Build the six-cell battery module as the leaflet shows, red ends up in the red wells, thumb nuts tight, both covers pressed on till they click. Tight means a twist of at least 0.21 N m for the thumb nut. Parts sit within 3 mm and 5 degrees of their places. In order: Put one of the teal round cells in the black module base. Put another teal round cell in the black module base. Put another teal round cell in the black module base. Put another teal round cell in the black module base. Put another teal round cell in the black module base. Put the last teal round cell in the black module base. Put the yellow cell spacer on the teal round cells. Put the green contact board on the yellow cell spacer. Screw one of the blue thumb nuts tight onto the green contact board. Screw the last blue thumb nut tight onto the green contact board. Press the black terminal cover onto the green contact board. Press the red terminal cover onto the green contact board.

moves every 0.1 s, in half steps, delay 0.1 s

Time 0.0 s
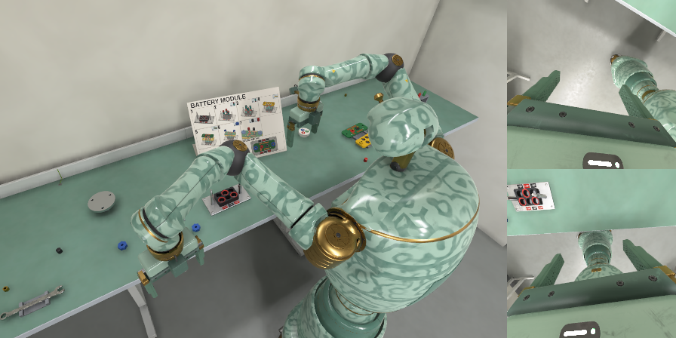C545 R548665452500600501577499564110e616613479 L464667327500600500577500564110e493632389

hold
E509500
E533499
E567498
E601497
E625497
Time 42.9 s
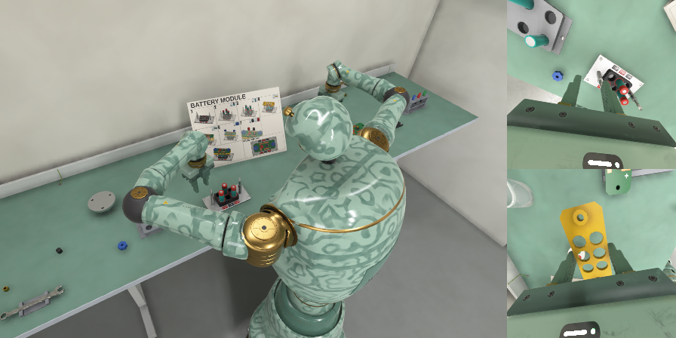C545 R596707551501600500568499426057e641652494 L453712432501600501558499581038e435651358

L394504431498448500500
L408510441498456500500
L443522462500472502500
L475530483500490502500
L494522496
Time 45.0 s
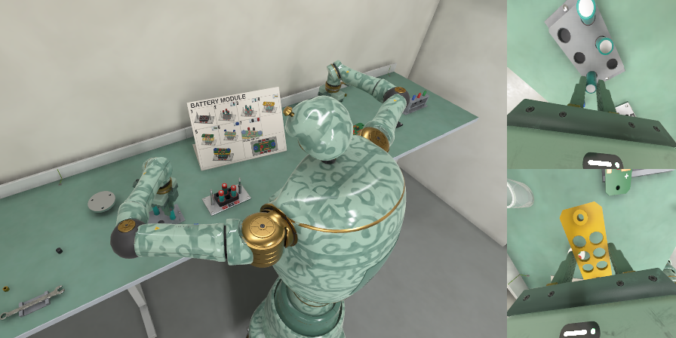C545 R596707551501600500568499426057e641652494 L431726418500600500526500597020e434659346

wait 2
L500478498
L500452498
L500420498
L506400502
L525394515
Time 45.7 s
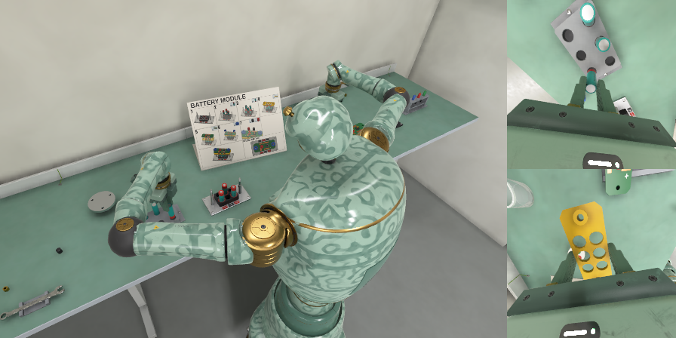C545 R596707551501600500568499426057e641652494 L431714418500600500526500597020e434652344

L551408532
L582444553
L606478567
L616496574
L616500574
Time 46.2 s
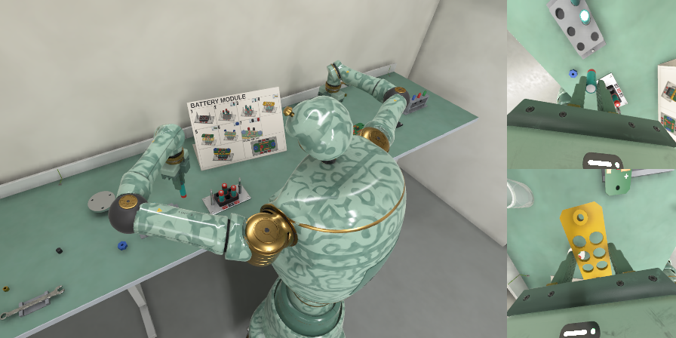C545 R596707551501600500568499426057e641652494 L449699430500600500526500597020e437642360

L610502568
L598508561
L563530540
L529552519
L506564504
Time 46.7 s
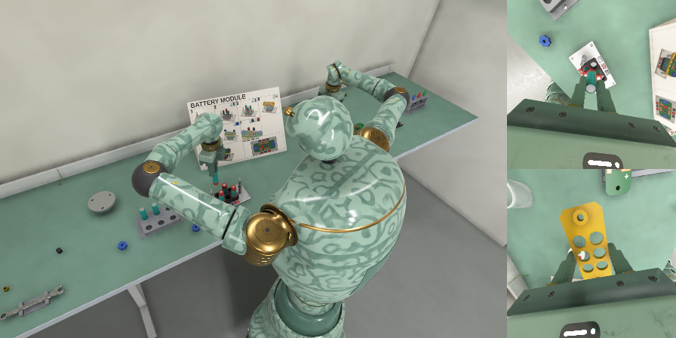C545 R596707551501600500568499426057e641652494 L472703444500600499526501597020e443642378

L500560500
L502552498
L502542500
L500526500
hold
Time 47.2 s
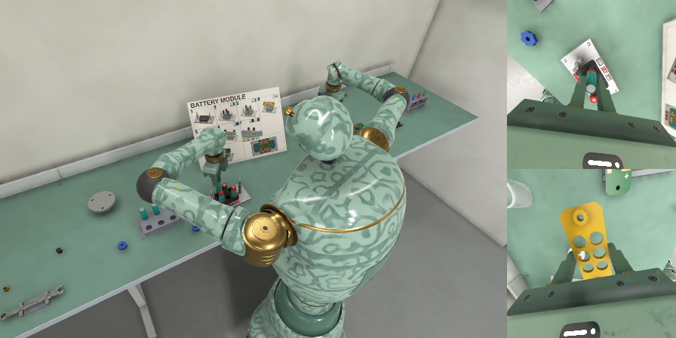C545 R596707551501600500568499426057e641652494 L473717445500600500526500597020e442650379

hold
hold
hold
L500504498
L500508498
L500510498
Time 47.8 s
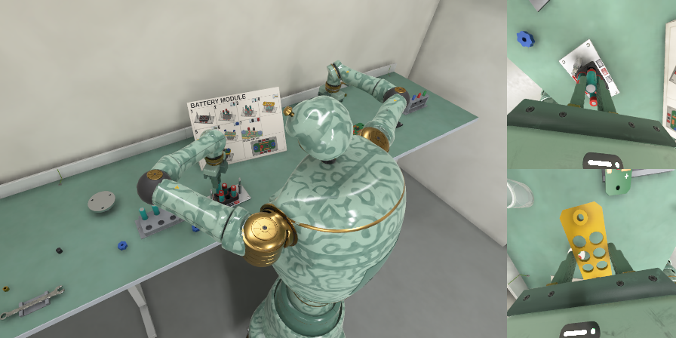C545 R596707551501600500568499426057e641652494 L473719445500600500526500597020e442651379

L500510500
L500510500
L500510500
L502510498
L502510498e500514502
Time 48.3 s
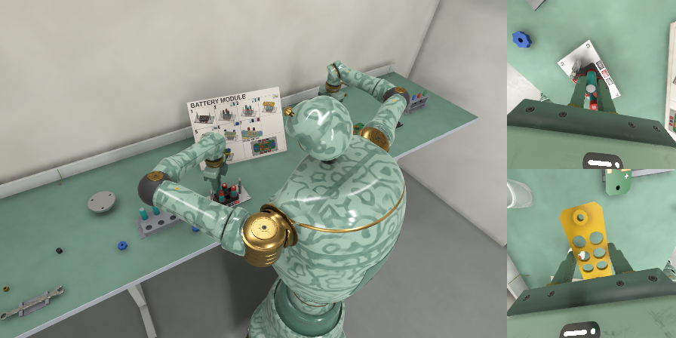C545 R596707551501600500568499426057e641652494 L472722445500600500526500597020e442652379

L500510500
L500510500
L500510500
L500508498
L500506498
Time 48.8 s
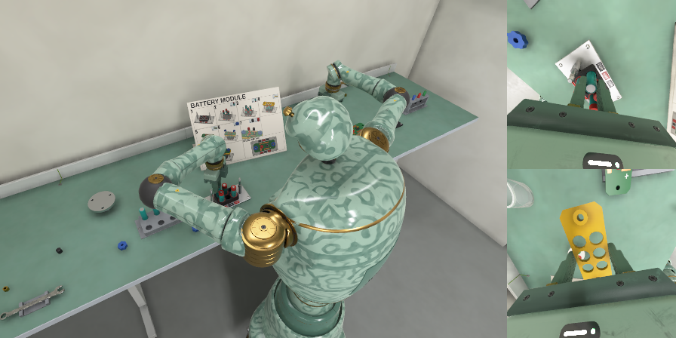C545 R596707551501600500568499426057e641653494 L472725445500600500526500597020e442655379

hold
hold
L502498500
L502498500500500500515
L500500500500500500506
L500496496
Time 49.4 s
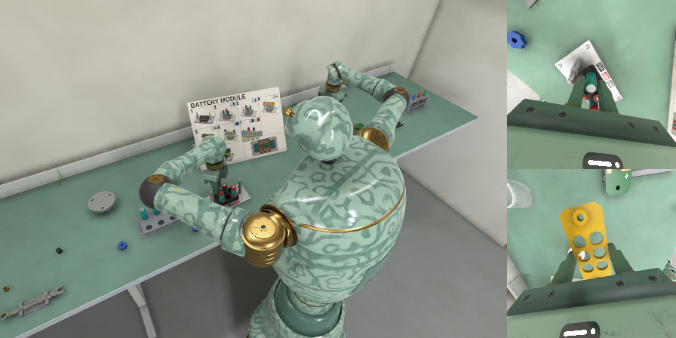C545 R596707551501600500568499426057e642653494 L473725445500600500526500597033e442655380

L500480496
L498462496500500500512
L488444494500504500500
L474438489500516500500
L441452478500542502500
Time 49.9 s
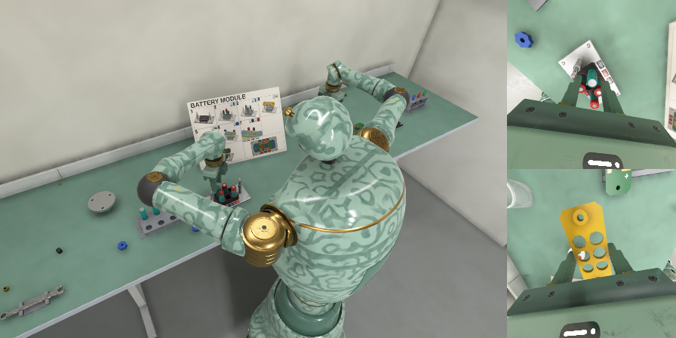C545 R596708551501600500568499426057e642653494 L471717444501600500528499596037e441650377

L417476465498570502500
L399496459498584500500
L393500459498586500500
L391500459500588500500
L391500459500588502500
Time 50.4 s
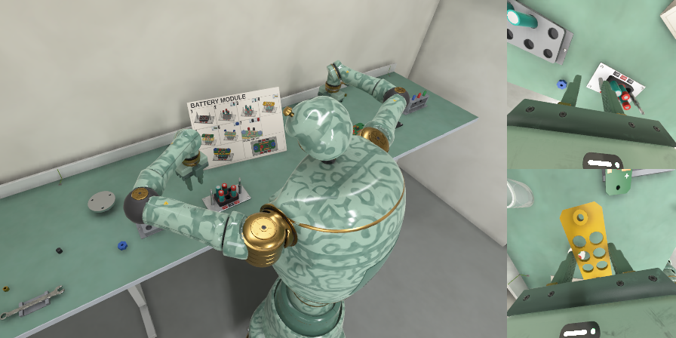C545 R596707551501600500568499426057e641653494 L448712435501600500581500559038e436655362

L393500459500588502500
L395500459500586502500
L407502463500582502500
L423506470500570502500
L449520482500542502500
